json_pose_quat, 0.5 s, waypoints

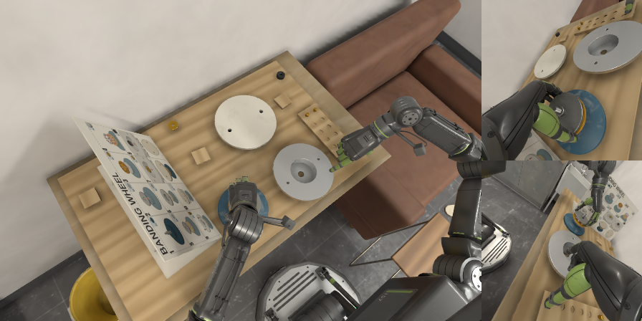R 444 -231 105, 1 0 -100, 12 99 0, 71, tips 15 -12 123, 15 105 124, 7 44 74, -10 40 66, -21 39 60. L 519 106 85, 0 -1 -100, -78 62 -1, 88, tips 15 4 125, 21 -98 126, 4 -100 126, -12 -95 122, -28 -95 107. Base. Camera 380 304 904, 29 -29 -91, -58 -81 8
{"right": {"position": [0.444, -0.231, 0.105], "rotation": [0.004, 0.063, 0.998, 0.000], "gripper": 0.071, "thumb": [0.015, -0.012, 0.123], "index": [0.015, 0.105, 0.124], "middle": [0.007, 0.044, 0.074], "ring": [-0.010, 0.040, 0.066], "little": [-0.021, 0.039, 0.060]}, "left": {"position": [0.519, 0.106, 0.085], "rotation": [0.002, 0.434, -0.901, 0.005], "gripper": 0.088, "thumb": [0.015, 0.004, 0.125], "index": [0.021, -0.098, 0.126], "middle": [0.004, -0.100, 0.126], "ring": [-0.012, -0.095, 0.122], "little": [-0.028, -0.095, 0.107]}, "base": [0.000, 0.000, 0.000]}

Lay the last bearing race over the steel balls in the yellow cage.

{"right": {"position": [0.462, -0.230, 0.101], "rotation": [-0.036, 0.166, 0.985, 0.029], "ring": [-0.010, 0.041, 0.066]}, "left": {"position": [0.518, 0.105, 0.085], "rotation": [0.002, 0.434, -0.901, 0.004], "gripper": 0.086, "thumb": [0.015, 0.005, 0.125], "index": [0.021, -0.100, 0.126], "middle": [0.004, -0.101, 0.126], "ring": [-0.012, -0.096, 0.122], "little": [-0.028, -0.096, 0.107]}}
